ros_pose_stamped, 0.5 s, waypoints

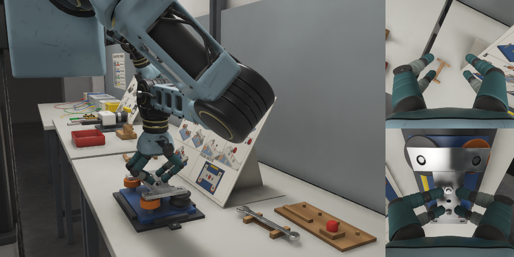R 243 21 63, 0 9 -100, -100 -2 0, 16, tips 19 -16 109, 19 16 109, -19 15 109, -19 -16 109. L 397 429 224, 43 20 -88, 42 -91 0, 56, tips 19 36 131, 19 -36 131, -19 -36 131, -19 36 131. Base. Camera -11 -735 353, 42 89 -19, 90 -43 0
right_pose: {position: {x: 0.2431, y: 0.0213, z: 0.0626}, orientation: {x: -0.715, y: 0.698, z: 0.031, w: 0.031}}
right_gripper: {position: 0.0162}
right_thumb: {thumb_x: 0.0186, thumb_y: -0.0161, thumb_z: 0.1090}
right_index: {index_x: 0.0186, index_y: 0.0163, index_z: 0.1089}
right_middle: {middle_x: -0.0186, middle_y: 0.0155, middle_z: 0.1088}
right_ring: {ring_x: -0.0186, ring_y: -0.0157, ring_z: 0.1088}
left_pose: {position: {x: 0.3972, y: 0.4293, z: 0.2244}, orientation: {x: -0.947, y: -0.211, z: -0.236, w: 0.053}}
left_gripper: {position: 0.0559}
left_thumb: {thumb_x: 0.0186, thumb_y: 0.0361, thumb_z: 0.1308}
left_index: {index_x: 0.0186, index_y: -0.0360, index_z: 0.1309}
left_middle: {middle_x: -0.0186, middle_y: -0.0361, middle_z: 0.1310}
left_ring: {ring_x: -0.0186, ring_y: 0.0362, ring_z: 0.1311}
base: {forward: 0.0000, left: 0.0000, turn_left: 0.000}

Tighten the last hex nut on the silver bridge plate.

right_pose: {position: {x: 0.2253, y: 0.0061, z: 0.0635}, orientation: {x: -0.990, y: 0.131, z: 0.043, w: 0.006}}
right_gripper: {position: 0.0164}
right_thumb: {thumb_x: 0.0186, thumb_y: -0.0152, thumb_z: 0.1090}
right_index: {index_x: 0.0186, index_y: 0.0164, index_z: 0.1089}
right_middle: {middle_x: -0.0186, middle_y: 0.0154, middle_z: 0.1080}
right_ring: {ring_x: -0.0186, ring_y: -0.0155, ring_z: 0.1080}
left_pose: {position: {x: 0.3971, y: 0.4294, z: 0.2244}, orientation: {x: -0.947, y: -0.211, z: -0.236, w: 0.054}}
left_thumb: {thumb_x: 0.0186, thumb_y: 0.0365, thumb_z: 0.1308}
left_index: {index_x: 0.0186, index_y: -0.0358, index_z: 0.1308}
left_middle: {middle_x: -0.0186, middle_y: -0.0359, middle_z: 0.1310}
left_ring: {ring_x: -0.0186, ring_y: 0.0365, ring_z: 0.1312}
